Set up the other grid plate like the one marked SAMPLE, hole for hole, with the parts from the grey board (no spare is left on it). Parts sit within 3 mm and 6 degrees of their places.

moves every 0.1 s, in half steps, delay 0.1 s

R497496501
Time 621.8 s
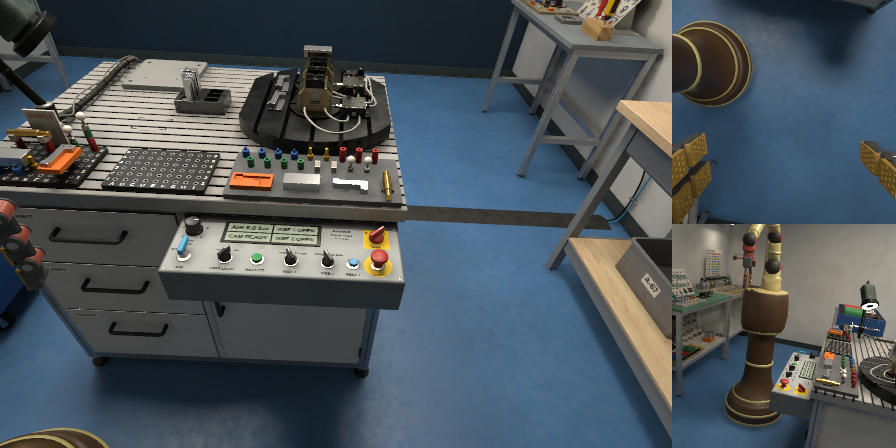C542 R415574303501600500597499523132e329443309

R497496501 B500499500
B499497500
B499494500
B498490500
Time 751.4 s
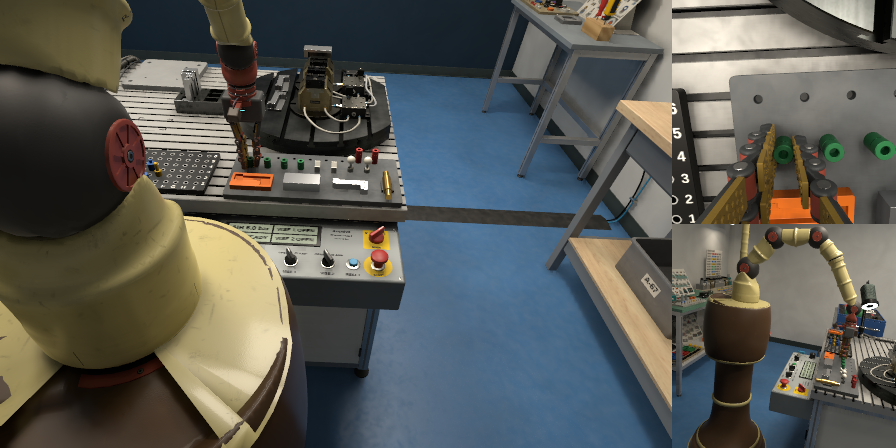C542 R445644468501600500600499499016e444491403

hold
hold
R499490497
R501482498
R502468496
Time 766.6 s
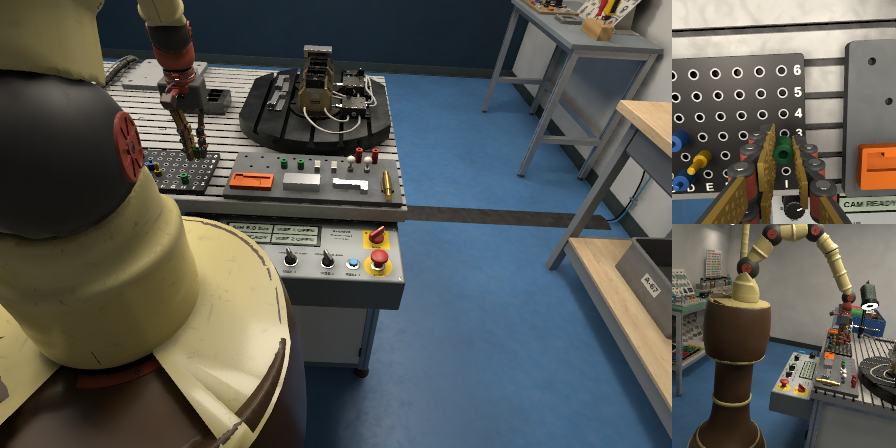C542 R413634460501600500600499499016e426483395

R482510497
R493514497
R499516497
R503514499
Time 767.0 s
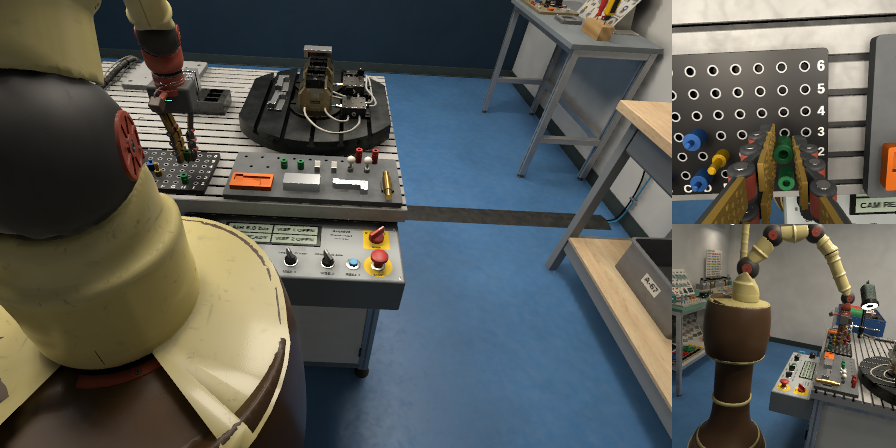C542 R408637460501600500600499499016e423485396

R503510499
R503506499
R503506497
R503504497
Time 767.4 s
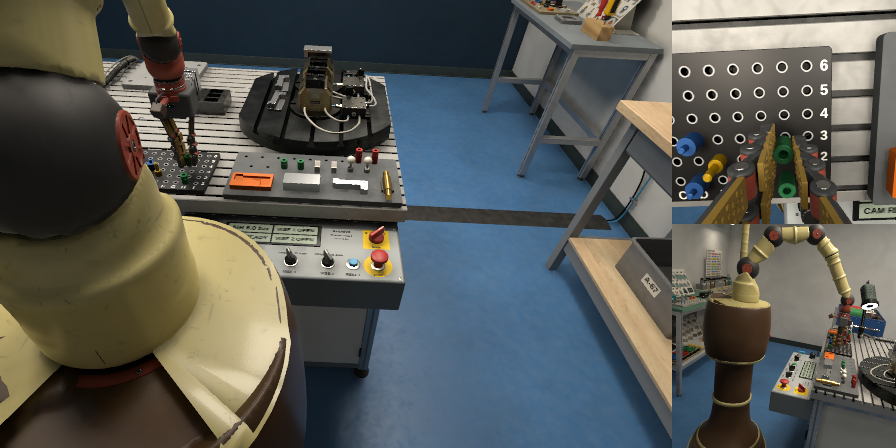C542 R408640460500600500600500499016e422487397

R503502497
hold
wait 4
R504496500
hold
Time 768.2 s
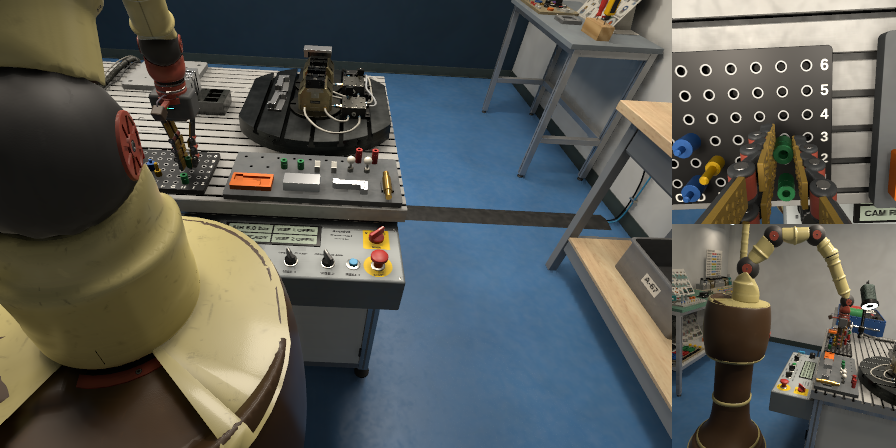C542 R408641459500600500600500499016e422487397

hold
hold
R503498497
R503500497
R503502497
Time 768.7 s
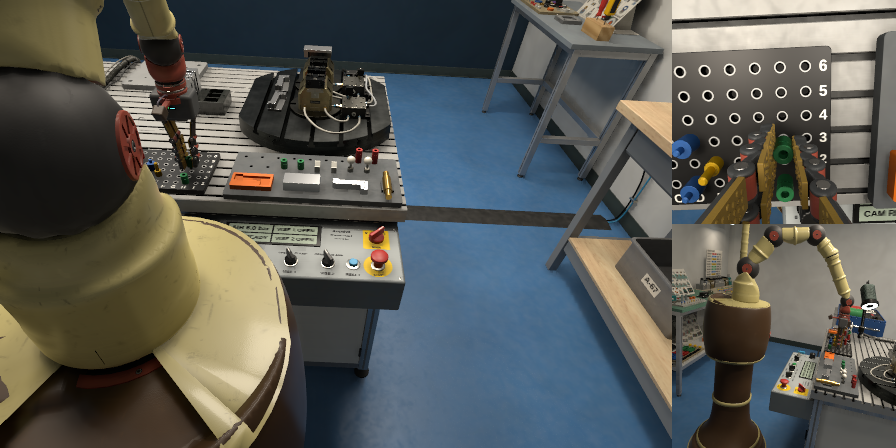C542 R408641460500600500600500499016e423487397

R503502499
R501502498
R501502498
R502504496
